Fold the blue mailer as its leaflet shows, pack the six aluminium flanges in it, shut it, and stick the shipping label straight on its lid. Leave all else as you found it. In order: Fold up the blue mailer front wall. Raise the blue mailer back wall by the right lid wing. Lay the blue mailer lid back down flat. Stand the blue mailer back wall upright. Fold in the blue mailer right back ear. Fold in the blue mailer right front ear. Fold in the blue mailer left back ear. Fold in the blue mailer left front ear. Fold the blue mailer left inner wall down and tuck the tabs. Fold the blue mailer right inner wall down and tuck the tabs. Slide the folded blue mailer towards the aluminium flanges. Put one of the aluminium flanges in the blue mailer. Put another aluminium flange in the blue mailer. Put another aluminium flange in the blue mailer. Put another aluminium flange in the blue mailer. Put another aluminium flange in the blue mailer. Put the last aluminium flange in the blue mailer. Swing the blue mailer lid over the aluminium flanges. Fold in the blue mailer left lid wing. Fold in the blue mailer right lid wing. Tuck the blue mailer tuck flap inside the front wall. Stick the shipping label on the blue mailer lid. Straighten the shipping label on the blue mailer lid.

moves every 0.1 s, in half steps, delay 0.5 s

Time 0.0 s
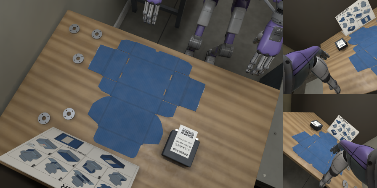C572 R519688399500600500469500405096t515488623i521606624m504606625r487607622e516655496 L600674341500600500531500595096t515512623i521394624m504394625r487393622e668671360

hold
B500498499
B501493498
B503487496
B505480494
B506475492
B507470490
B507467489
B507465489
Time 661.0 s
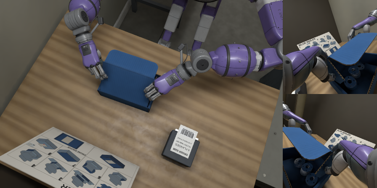C572 R465711342530589467510462408032t514524624i524574625m506570624r490540563e458707447 L514711324456590496571537560038t515479624i521426625m505427625r488426621e628675342

R496520516t501495500i499500500m500503500 L510516514498500500500t500503501m500497500r500497500
R496520516500500500500t501491500i500504500m500507500 L510516512t499505501i500494500m500495500r500495500
R496518516t500497500i499501500m500503500r500500501 L510516510t499502500i500497500m500497500r500497500
R498518516t500492500i499506499m500508500 L510516510500500500500t500506500i500493500m500494500r500493500
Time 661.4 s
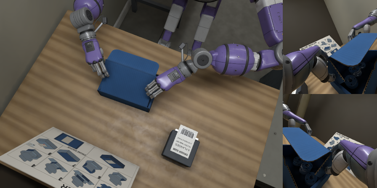C572 R466714345526587457512453412034t514524624i524574625m506571625r490540561e460711454 L515714326452587486569547556041t515481624i521425625m504425625r488425622e631682344

R498520514t500497500i499501500m500504500 L510514510t500502500i500497500m500498500r500497500
R498518512t500493501i500505500m500508500 L510514508t500506500i500494500m500495500r500495500
R498516510t500497500i500501500m500504500 L508516506t500503500i500497500
R500514508t500495500i500503500m500507500 L504514506t500505500m500495500r500496500
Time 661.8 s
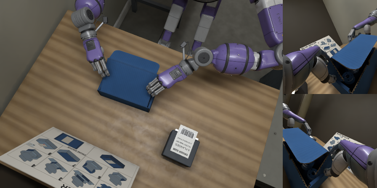C572 R465717348525586456513452413046t515517624i524580626m506577625r490540566e461713458 L517717329452586485569548555051t515486625i521419625m504421626r488421622e633684345

R500512506 L504510504t500503500
L502506502i500501500m500497500
Ri499499500m500499500 Li500502500
Ri499498500m500497500 Li500503500
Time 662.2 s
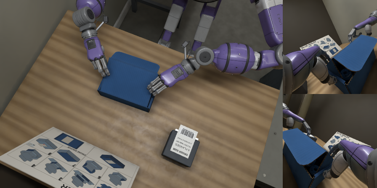C572 R465721351526586456513452413061t515510624i524587625m506585625r490540566e462714462 L519720331452586485569548555062t515490625i521412625m504415626r488415622e635687346

R500502500i499497500 Lm500501500
Li500504500m500502500
Ri500497501m500498500
Ri500496501m500497500
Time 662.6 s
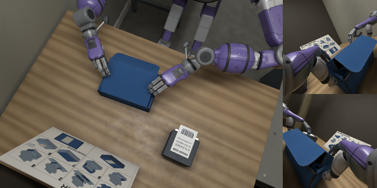C572 R465723353525586456513452413071t515506624i524591625m506592625r490540566e462714463 L520722332452586485568548555070t515495625i521409625m504410626r488412622e636688347

hold
Li499503500
R498500500t500498500i500498500m500499500 L500498500r500499500
R496488500502498500500m499500500 L502488498
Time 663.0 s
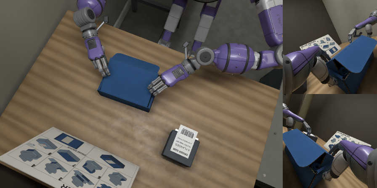C572 R465723353525586456513452413070t515505624i523591625m506590625r490540566e462714463 L520722332452586485569548555070t515495625i521410625m504410625r488412622e636688347

R492474498506496500500t500497500i499500500m500502500 L502478498500498500500t500502500i500500501m500498500r500497500
R488460494510494502500t500496500i499503500m500504500 L502462498500498498500i500498501r500498500e500468492
R484456490512492502500t500498500i500502500m500503500 L502452498502498498500t500503500i500497500m500497500r500498500
R486466488512492500500t500495500i501506500m500505500 L502444498502496498500t500503500i501497500r500498500
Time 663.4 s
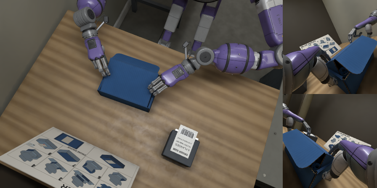C572 R465723352525586456513452413069t515505624i524589626m506589625r490540566e462714463 L520722332452586485569548555069t515495625i521411625m504411625r488412622e636688347

R490484484514490500500t500498500i501503500m500503500 L502444500502496496500t500504500i501496500m500497500r500496500
R492496480514490502500t500495500i500506500m500506500 L500440502500496496500m500497500
R494500476514490502500t500498500i500503500m500503500 L496442502502494496500t500503500i500496500m500496500r500497500e488458490
R492502470514492502500t500495500i500505500m500505500 L494440506502494496500t500502500r500498500
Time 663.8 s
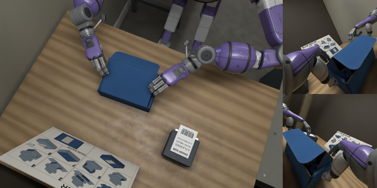C572 R463717352526589462516457411074t515502624i523591626m506591625r490540566e458709458 L521716331453587484568547556071t515496625i520411626m504410625r488409622e636682345

R490502466512492502500t500497500i500502500m500502500 L490446510502494496500t500503500i500497500m500497500r500497500
R490504468512490502500t500495500i500504500m500505500 L484458512502494496500
R492504468514490502500t500498500m500503500 L476470512500494496500t500502500i500498500m500498500r500497500
R494508468514492502500t501497500i500503500m500504500 L464482514500494496500m500498500
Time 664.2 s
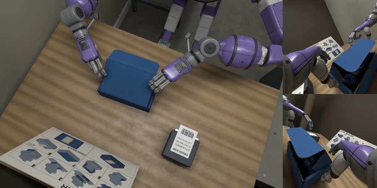C572 R461714349528592471522465409082t515498624i524595626m506595625r490540566e456705451 L521706331455588484568545558079t515500625i521407626m504407625r488406622e635677344

R494510468514492502500t501498500i500502500m500503500 L450486520502496496500t500502500i500498500m500498500r500498500e436482490
R494514466514490500500t500498499i500502499 L442490524502496496500
R496518466512490502500t500498499i500503499m500503500 L442494526500494498500
R502522466514492502500 L446496526500494498500
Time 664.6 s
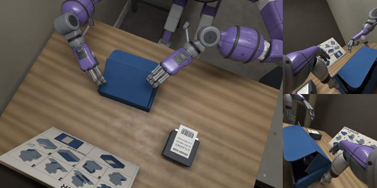C572 R460714343529594482529474408092t515493624i524600626m506600625r490540566e456702438 L519695333458589483566543562086t515503625i521403626m504403626r488403622e630669342

R504524470514492502500t500499500i499500500m500500499 L450498522e438490502
R504530478510492502500t500499500i500501500m500501500 L450502520500498498500
R504532490506494502500i500501500 L452506518502498498500
R506532496504498502500 L454504518
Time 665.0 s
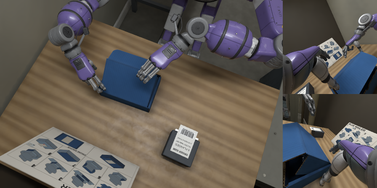C572 R458717337529596495536484408096t515490624i524603625m506604625r490540566e458696425 L509691337461591483565540565090t515506625i521401626m504401626r488400622e617666340

R506532500 L462506514500498500500
R506530502 L470506510
R502520504 L480504508500498500500
R502512502 L490502504
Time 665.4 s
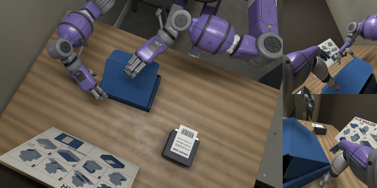C572 R459722331528596506542493409096t515488623i523605625m506605625r490540566e462692414 L498691342464591482564539567090t515506625i521400626m504401626r488400622e603665340

hold
hold
hold
R500500504 L502508502e500496500
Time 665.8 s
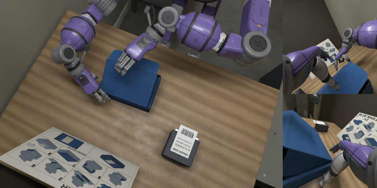C572 R460729331527596508543495410096t515488623i524606624m506607625r490540566e464695414 L489693345464592482563538568090t515506625i521400626m504401626r488400622e592666342

R500500506 L502516504
R502500506 L502520504
L502520504
R502500504 L502520504
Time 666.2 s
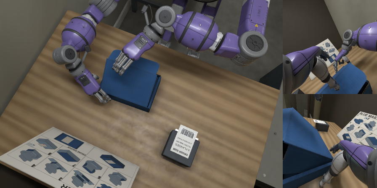C572 R460730331527596508543495410096t515488623i524606624m506607625r490540566e464695414 L488693345464592482563538568090t515506625i521400626m504401626r488400622e592666342

R502500506 L502520502
L500520502
R500500502 L500522502
L500522500
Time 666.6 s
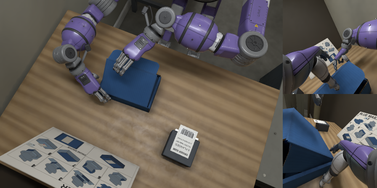C572 R460730332527596508543495410096t515488623i524606624m506607625r490540566e464696415 L489695346464592482563538568090t515506625i521400626m504401626r488400622e592667342

L500522498
L500520498
L500520496
L500518496t500499500
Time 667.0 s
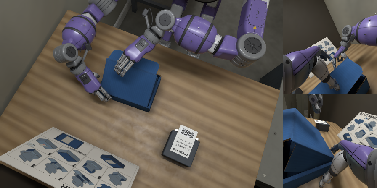C572 R461730333527596508543495410096t515488623i524606624m506607625r490540566e463697416 L489700346464592482563538568090t515506625i521400626m504401626r488400622e592669342

R500500500 L498516494e500502500
L498516494
L496514494t499499500
L496512492t499498500
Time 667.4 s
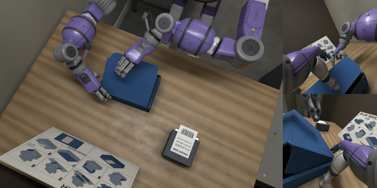C572 R461730333527596508543495410096t515488623i524606624m506607625r490540566e463697416 L489704347464592482563537568090t515506625i521400626m504401626r488400622e592672342

L496512490
L496512492
L496508494
Lt499496501
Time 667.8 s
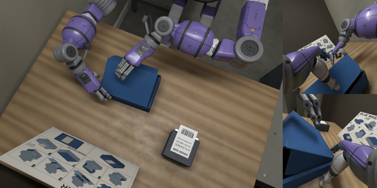C572 R461730333527596508543495410096t515488623i524606624m506607625r490540566e463697416 L489707346465592482563537568091t516507624i521400626m504401626r488400622e592674342

L498502498
Lt499495501
Lt499495501
Ri501499500 Lt499494501
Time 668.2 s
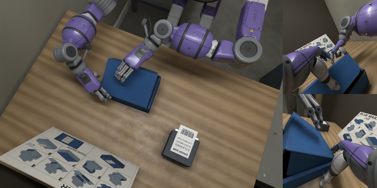C572 R461730333527596508543495410096t515488623i523606624m506607625r490540566e463697416 L488710344465592482563537568092t516507624i521400626m504401626r488400622e592675343

hold
Lt499494501
L500502498
Ri501498501 L500502496
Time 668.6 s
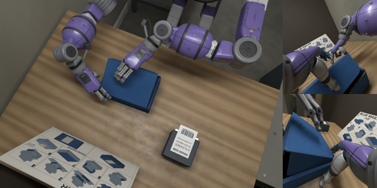C572 R461730333527596508543495410096t515488623i523606624m506607625r490540566e463697416 L488710344465592482563537568092t515508624i521400626m504401626r488400622e592675343

L500504496
L498504496
Ri501498500 L498506496
L500508496
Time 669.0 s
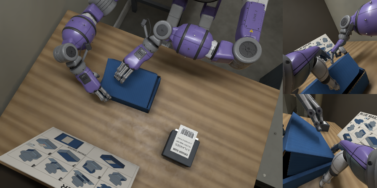C572 R461730333527596508543495410096t515488623i524606624m506607625r490540566e463697416 L488710344465592482563537568091t515506624i521400626m504401626r488400622e592675343

Ri501498500 L500508496t499495502
Ri501497501 L498506496
Ri501495502 Lt499495501
Ri500493502
